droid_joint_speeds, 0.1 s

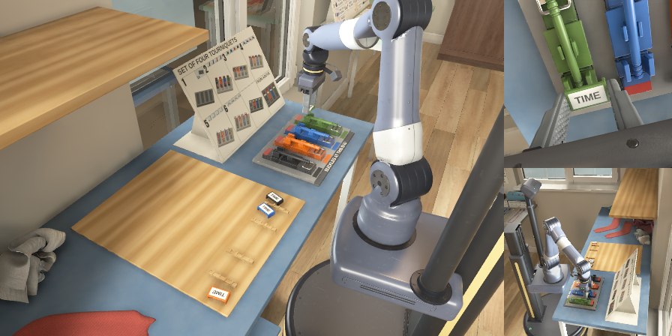R joints 46 25 87 0 68 -38, 361 -306 87, 1 0 -100, 13 99 0, 42. Torso joints 325. Base. Camera 138 769 698, 28 -73 -63, -93 -37 0

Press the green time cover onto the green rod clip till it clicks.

[0.04, 0.06, -0.01, -0.04, -0.07, 0.00, 0.71, 0.000, 0.000, 0.000, 0.00]
